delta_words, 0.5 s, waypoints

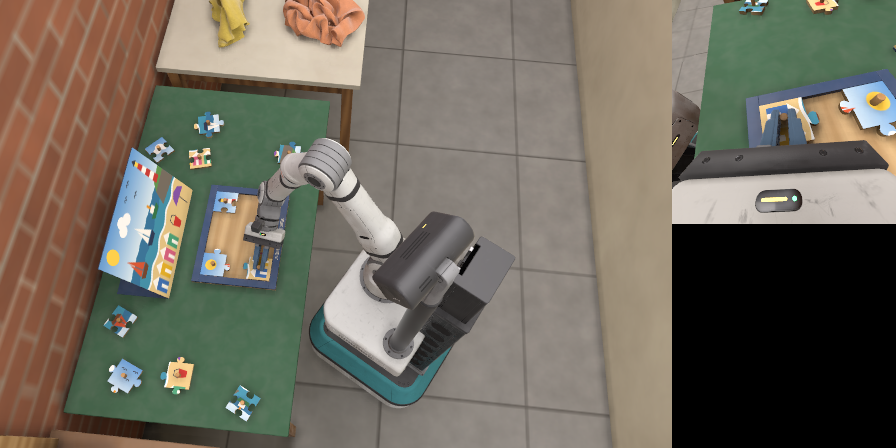R -208 1525 511, -19 62 -76, -97 0 25, 10. Base. Camera 1560, 1 92 39, 100 -1 0

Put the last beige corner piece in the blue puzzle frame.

R down 4 tipaway 0 close 10 B500500500
